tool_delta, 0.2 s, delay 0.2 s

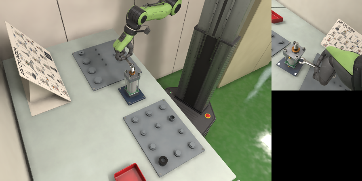R -29 731 809, 15 99 3, -85 14 -50, 0, tips 18 36 106, 19 55 107, 7 44 64, -10 42 57. Base. Camera 881, 2 77 64, 100 -3 0

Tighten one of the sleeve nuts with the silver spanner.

R502511493499489484501t501503498i500497498m500500500r500499501
